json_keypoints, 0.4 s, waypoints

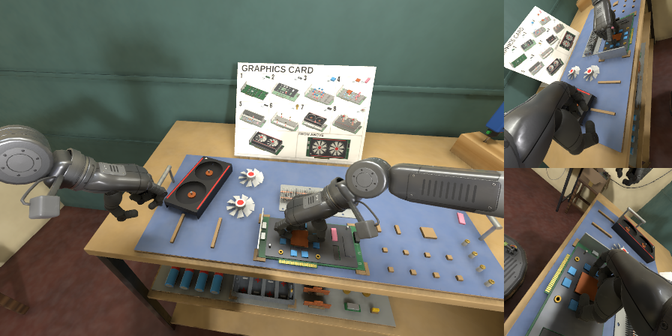R 447 -45 21, -7 0 -100, 1 100 0, 22, tips 17 21 107, 17 71 108, 6 45 63, -11 43 56, -22 42 51. L 406 288 122, 0 0 -100, -64 77 0, 10, tips 17 -29 107, 18 -65 108, 7 -43 74, -10 -40 66, -22 -39 60. Base. Camera 146 14 516, 73 12 -68, 14 -99 -2
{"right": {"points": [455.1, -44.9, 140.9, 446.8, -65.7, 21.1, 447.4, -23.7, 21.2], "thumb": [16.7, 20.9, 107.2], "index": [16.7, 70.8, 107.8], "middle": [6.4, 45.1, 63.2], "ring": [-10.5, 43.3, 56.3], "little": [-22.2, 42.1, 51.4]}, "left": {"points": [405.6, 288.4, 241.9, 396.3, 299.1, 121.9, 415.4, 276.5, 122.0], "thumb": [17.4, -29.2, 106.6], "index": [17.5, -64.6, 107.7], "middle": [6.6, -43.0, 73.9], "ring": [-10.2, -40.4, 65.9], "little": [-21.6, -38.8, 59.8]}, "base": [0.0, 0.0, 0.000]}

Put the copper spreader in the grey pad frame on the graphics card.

{"right": {"points": [454.7, -45.5, 136.4, 447.5, -58.8, 16.6, 447.7, -32.1, 16.6], "thumb": [15.9, 32.9, 102.2], "index": [18.7, 59.9, 103.7], "middle": [6.4, 45.1, 62.4], "ring": [-9.8, 42.7, 56.8], "little": [-21.8, 42.1, 51.3]}, "left": {"points": [405.4, 288.1, 242.1, 396.1, 299.1, 122.1, 415.3, 276.3, 122.2], "thumb": [17.4, -28.9, 106.7], "index": [17.3, -64.5, 107.6], "middle": [6.6, -43.1, 74.0], "ring": [-10.2, -40.4, 65.1], "little": [-20.5, -38.7, 59.2]}, "base": [-0.3, 0.0, 0.000]}
